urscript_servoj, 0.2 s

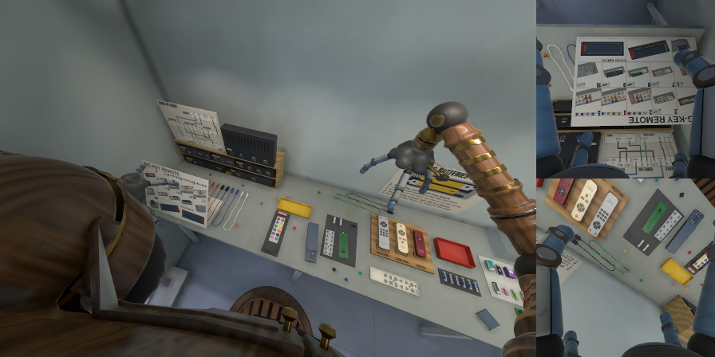R joints 49 66 -70 102 69 -113 -38, 688 -288 407, 0 -1 -100, 13 99 -1, 195, tips 0 -110 179, 146 0 157, 0 109 179, -146 0 157. L joints 102 122 -146 128 35 -7 17, 344 654 300, 42 3 -91, -66 70 -28, 188, tips 0 104 179, 145 0 158, 0 -103 179, -146 0 157. Torso joints 535. Base. Head 20 52. Camera 106 27 973, 58 21 -79, 34 -94 0
servoj([0.8595, 1.1556, -1.2264, 1.7819, 1.1962, -1.9682, -0.6661]) # right
rq_move(0) # right
set_thumb([0.000, -0.110, 0.179]) # right
set_index([0.146, 0.000, 0.157]) # right
set_middle([0.000, 0.109, 0.179]) # right
set_ring([-0.146, 0.000, 0.157]) # right
servoj([1.7777, 2.1278, -2.5442, 2.2268, 0.6092, -0.1222, 0.3052]) # left
rq_move(10) # left
set_thumb([0.000, 0.104, 0.179]) # left
set_index([0.145, 0.000, 0.158]) # left
set_middle([0.000, -0.103, 0.179]) # left
set_ring([-0.146, 0.000, 0.157]) # left
set_torso([0.535])
set_base([0.000, 0.000, 0.0000])
set_head([0.3493, 0.9003])

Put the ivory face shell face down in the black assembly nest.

servoj([0.8631, 1.1566, -1.2258, 1.7855, 1.2068, -1.9676, -0.6540]) # right
set_index([0.146, 0.000, 0.158]) # right
set_ring([-0.146, 0.000, 0.158]) # right
servoj([1.7787, 2.1336, -2.5412, 2.2257, 0.7023, -0.1154, 0.2119]) # left
rq_move(14) # left
set_thumb([0.000, 0.102, 0.180]) # left
set_index([0.146, 0.000, 0.158]) # left
set_middle([0.000, -0.101, 0.180]) # left
set_torso([0.534])
set_base([0.000, 0.000, 0.0009])
set_head([0.3474, 0.9002])
